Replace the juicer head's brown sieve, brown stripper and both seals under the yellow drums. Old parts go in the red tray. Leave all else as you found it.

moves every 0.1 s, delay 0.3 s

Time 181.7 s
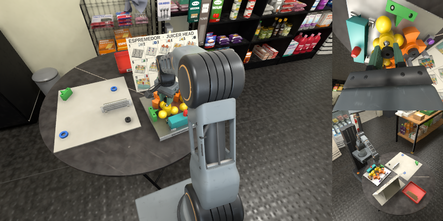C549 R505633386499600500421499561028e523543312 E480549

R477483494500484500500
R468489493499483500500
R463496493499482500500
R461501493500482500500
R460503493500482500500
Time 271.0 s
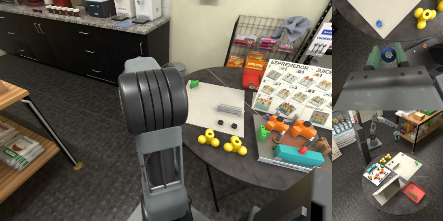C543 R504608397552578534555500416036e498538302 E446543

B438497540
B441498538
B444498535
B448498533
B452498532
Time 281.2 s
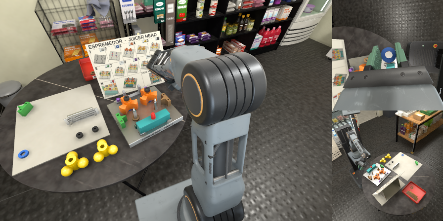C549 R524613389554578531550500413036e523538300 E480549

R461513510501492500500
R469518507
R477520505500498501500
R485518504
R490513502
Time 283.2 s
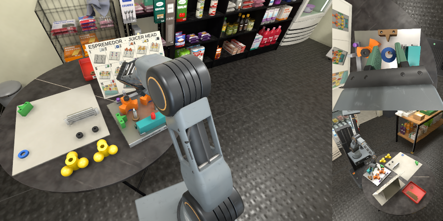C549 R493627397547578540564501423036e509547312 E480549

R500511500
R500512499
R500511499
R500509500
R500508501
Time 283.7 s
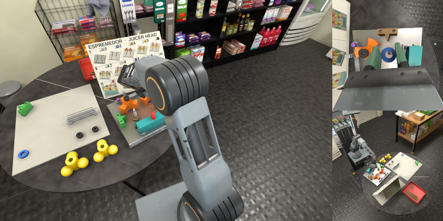C549 R493630397547578540564501423036e508547313 E480549

R500506501500500499500
R500504501
R500503500
hold
hold
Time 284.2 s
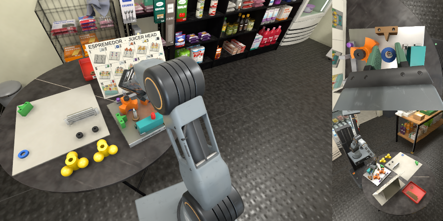C549 R493635397548578540564500423036e507549315 E480549

hold
R500501500
R501503500
R501506500
R501507500
R500508500
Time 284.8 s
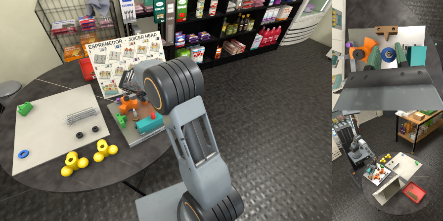C549 R493635397548578540564500423036e507549316 E480549

R500508499
R500508499500500501500
R500507500
R500508501
R500508501
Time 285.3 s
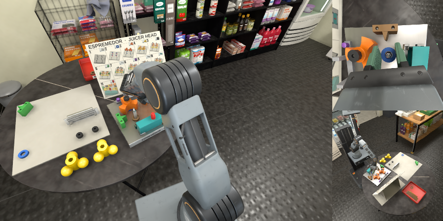C549 R493639397548578540564500423036e506551317 E480549

R500508500
R501508500
R501509500
R501508500
R501508500
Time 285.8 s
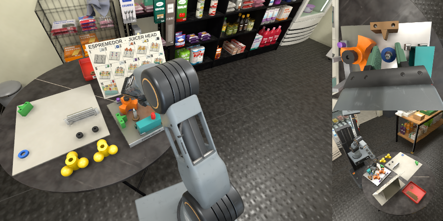C549 R493644397548578540564500423036e505552318 E480549

R500508500
R500508500
R500508500
R500506500
R500504500
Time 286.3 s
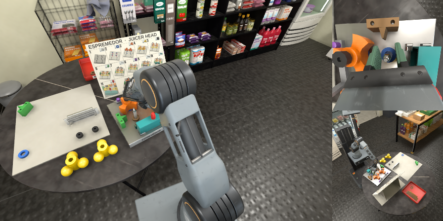C549 R493648397548578540564500423036e504554320 E480549

hold
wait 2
R500500499
R500501499
R500502499
R500503500
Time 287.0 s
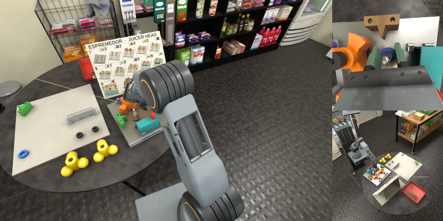C549 R493650397547578540564501423036e503555321 E480549

R500503500
R500503500
R500503501
R500503501
R500503501
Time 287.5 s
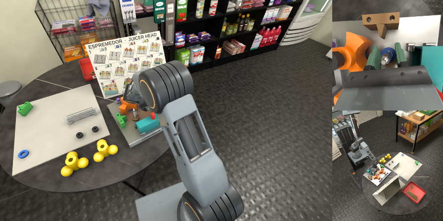C549 R493651397548578540564501423036e503555321 E480549

R500503500
hold
R500501500
hold
hold
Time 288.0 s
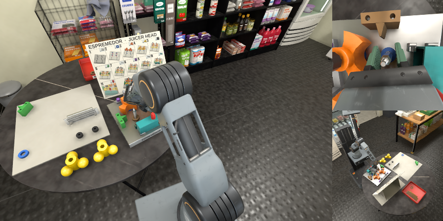C549 R493653397548578540564500423036e503556322 E480549

R500502500
R500503500
hold
hold
R500501500
R500500500500500500514
R500499500500500500509
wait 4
R501500500
hold
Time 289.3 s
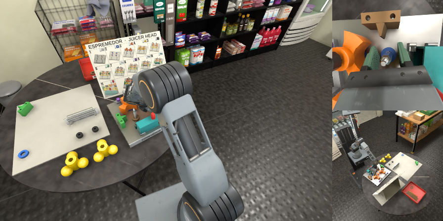C549 R493653397548578540564500423048e503556322 E480549

hold
hold
R500495500
R499490500
R499488500
R499488500
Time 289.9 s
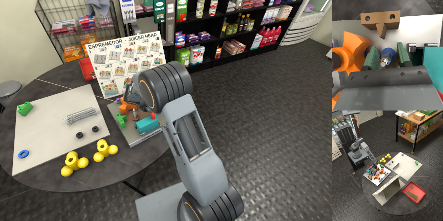C549 R493653397548578540564500423045e503556322 E480549

R500488500
R499489499
R500494500
R500498500
hold
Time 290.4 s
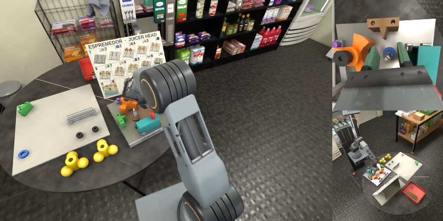C549 R493646397548578540564500423045e504554320 E480549

hold
R500495500
R500488500
R500478499
R500472499
R500470498
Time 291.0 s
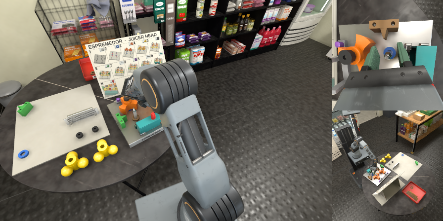C549 R493644397548578540564500423045e505553319 E480549

R498471498
R494476496
R488483493
R482491488
R477496485
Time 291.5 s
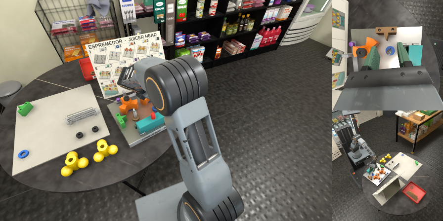C549 R492630396548578540564501423045e508548313 E480549

R475499484
R475500484
R475500483
R474501483
R477505485
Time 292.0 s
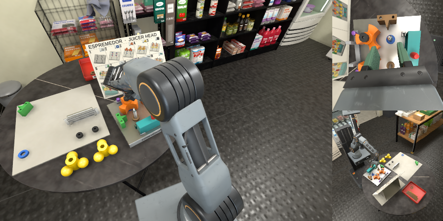C549 R481626389548578540564500423045e505546309 E480549

R482509488
R490513493
R496516497
R499516499
R499512499
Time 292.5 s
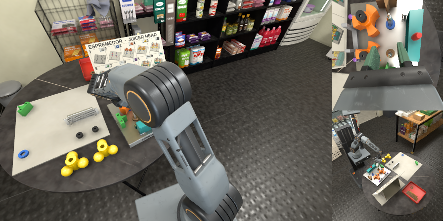C549 R470628381548578540564500423045e500548308 E480549

R499508499
R500505500
R500502500
hold
hold
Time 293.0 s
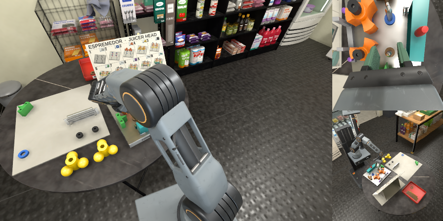C549 R469635381548578540564500423045e497550309 E480549

R500502501
R500505501
R500508501
R500510501
R499512502
R499512502
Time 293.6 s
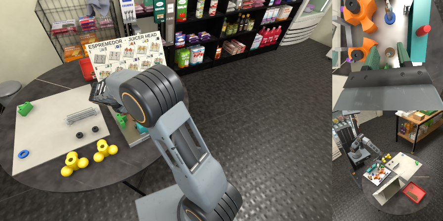C549 R469637381548578540564500423045e496551310 E480549

R499511501
R500511500
R500512499
R500511500
R500509500
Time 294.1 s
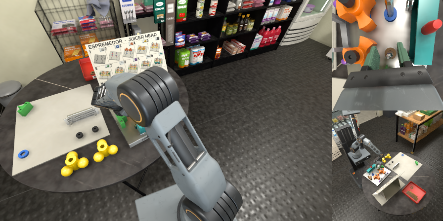C549 R469642382548578540564500423045e494553312 E480549

R500509500
R499508499
R499505500
R500503500
hold
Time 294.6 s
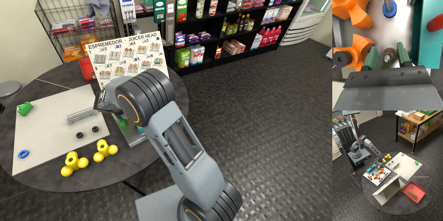C549 R469648382548578540564500423045e493556314 E480549

hold
hold
R500501499
R500502499
R500503499
R500503500
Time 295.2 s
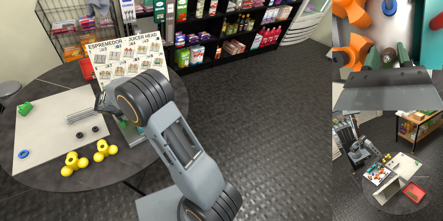C549 R468649381548578540564500423045e492556314 E480549

R500504499
R500505499500501500500
R500505500
R500504500
R501503500
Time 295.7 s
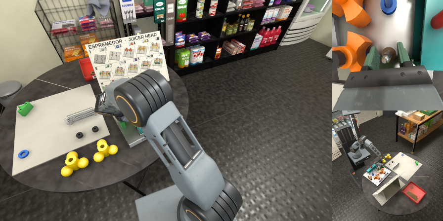C549 R468651381548578540564500423045e492557314 E480549

R501503500
hold
hold
R501497501
R501492501
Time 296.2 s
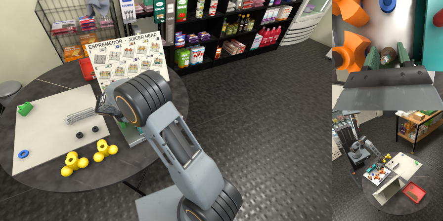C549 R468652381548579539563500423045e491558315 E480549

R501488500
R500488500
R500488501
R499488502
R500492501
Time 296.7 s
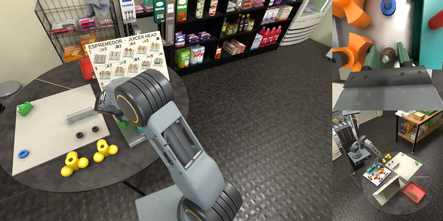C549 R469649381548578540564500423045e492556314 E480549

hold
hold
R500495500
R500489501
R500482501
R499477500
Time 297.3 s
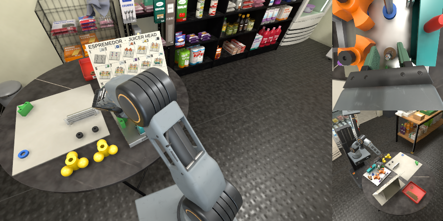C549 R468645382548578540564500423045e493555313 E480549

R500473499
R501472498500501500500
R501475498500506502500
R500480498499513505500
R500487498498520507500
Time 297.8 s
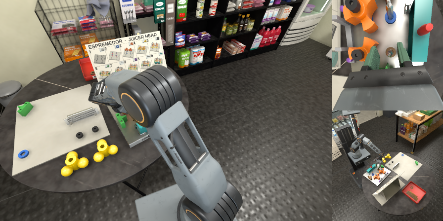C549 R468635382548578540564500423045e496551310 E480549

R501492498497526509500
R501495498497529509500
R501496499497529510500
R500495499497529510500
R500495498497529510500
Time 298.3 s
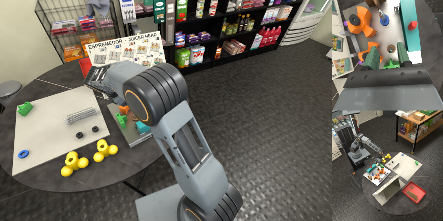C549 R469626380549584525540504408045e498550310 E480549

R499497498498529509500
R498498498500529508500
R498499499502530507500
R498500498503530507500
R499501499504530507500
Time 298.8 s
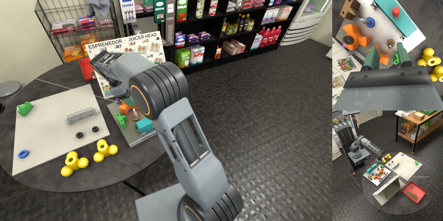C549 R469624379539592497487502401045e500553316 E480549

R499500499504530506500
R498500499504530506500
R498500499504530506500
R498500499501530504500
R498499499498530502500
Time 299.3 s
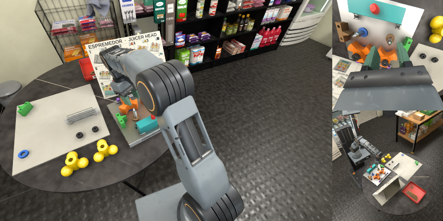C549 R468624378521597485437502423045e503552317 E480549

R498500499495530500500
R499499498493529500500
R499500499492529499500
R499500499492530499500
R498500499493530499500
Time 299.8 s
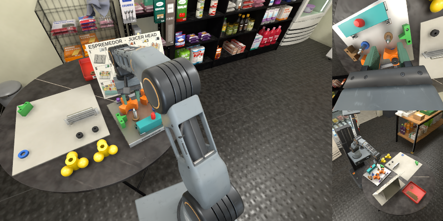C549 R467623377506597478405499468045e506552318 E480549

R499500499493530500500
R499502499492529502500
R498503500492529504500
R498504500492529505500
R498505501492529506500
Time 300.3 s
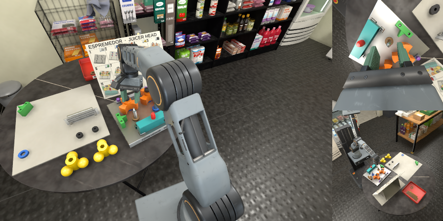C549 R466623376491593465403499522045e508553321 E480549

R498506501492529507500
R498506502493529507500
R498506502493529507500
R499507502493527507500
R500510502495518505500
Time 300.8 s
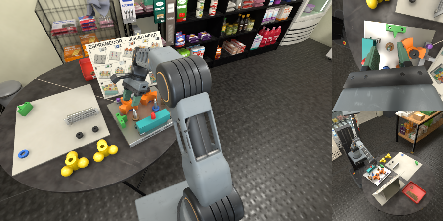C549 R464626376463586464428498569045e513551321 E480549

R500513501498509502500
R498513500
R498511500
R499507500
R500504500
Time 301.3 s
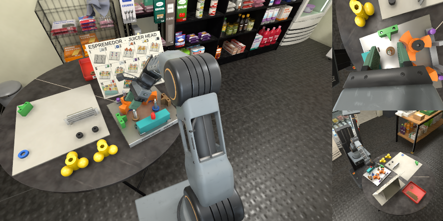C549 R463630377443578475460500592045e516550320 E480549

hold
hold
R500500500
hold
hold
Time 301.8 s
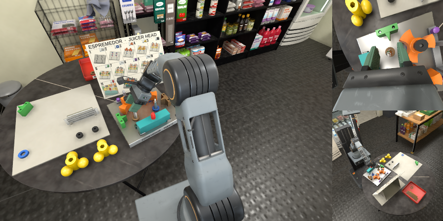C549 R463634377443578475460500592045e516551322 E480549

R500502500
R501505500
R501509500
R501511500
R501512500
R502512500
R501512500
R500512500
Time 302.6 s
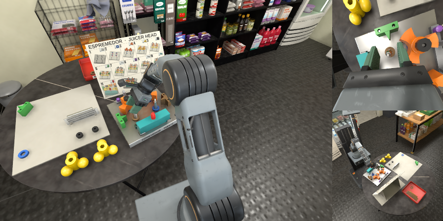C549 R463637377443578475460500592045e515552323 E480549

R500513500
R500513500
R500511500
R500509499
R500507499
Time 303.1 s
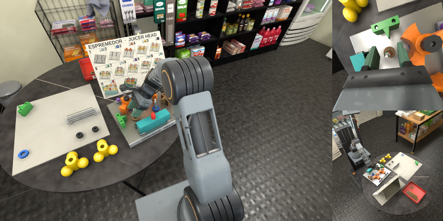C549 R464644377443578475460500592045e515554325 E480549

R500505500
R500504500
R500503500
hold
hold
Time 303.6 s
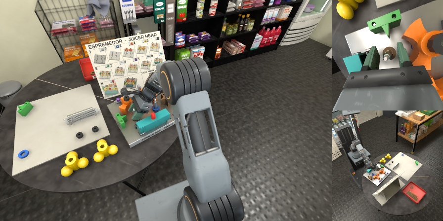C549 R464648377443578475460500592045e514556327 E480549

hold
R500500501
R500501501
R500503500
R500504499
R500504500499499500500
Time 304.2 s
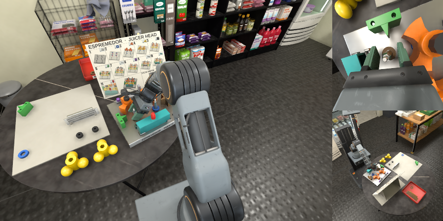C549 R464649377443578475460500592045e514556328 E480549

R500504500
R500504500
R500504500
R500503500
R500502500
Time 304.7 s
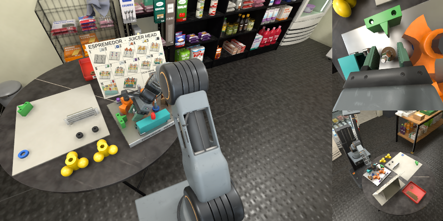C549 R464651377443578474459501591045e513557329 E480549

R500501500
R500501500
hold
hold
R500500500500500500460
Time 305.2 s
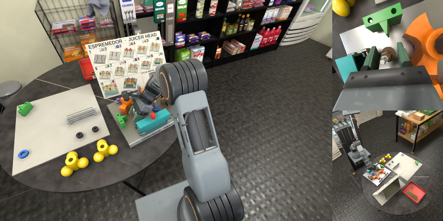C549 R463653377443578474459501591045e513558329 E480549

R500500500500500500460
R500500500500500500460
hold
hold
R500500500500500500462
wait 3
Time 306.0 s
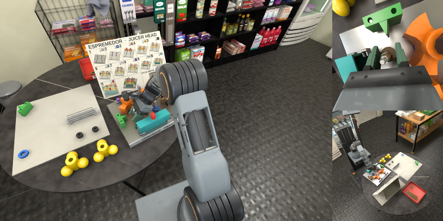C549 R463653377443578474459501591036e513558329 E480549

hold
R500498500
R500495500
R500494499
R499495499
R499495500
R500495500
hold
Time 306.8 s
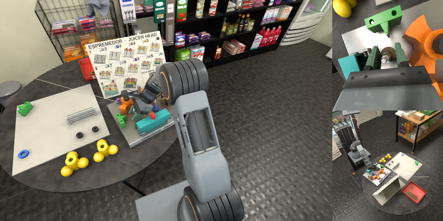C549 R463651377443578474459501591036e513557329 E480549

hold
R499500500
hold
R500500500
R499500500
R499499500
R499496500
R500493500
R500489500
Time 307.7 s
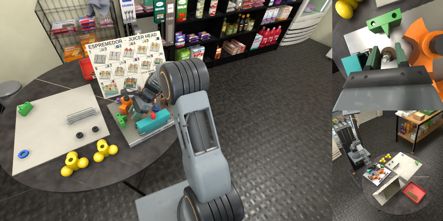C549 R463649377443578474459501591036e513557328 E480549

R500487500
R499486500
R499487500
R499486500
R500486500501500501500
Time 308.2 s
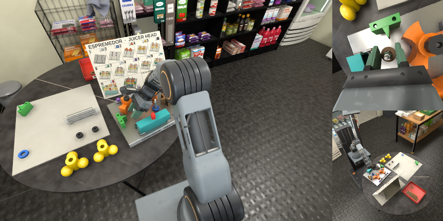C549 R463645377443578474459501591036e514555326 E480549

R500487500
R499487499
R499487498
R500488499
R500489500
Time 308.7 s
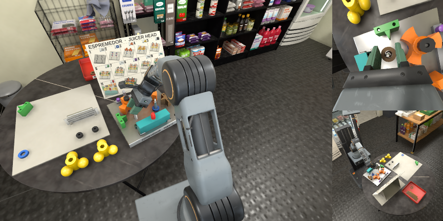C549 R463638377443578475459500591036e515552323 E480549

R500491501
R500493500
R500496501
R501497501
hold
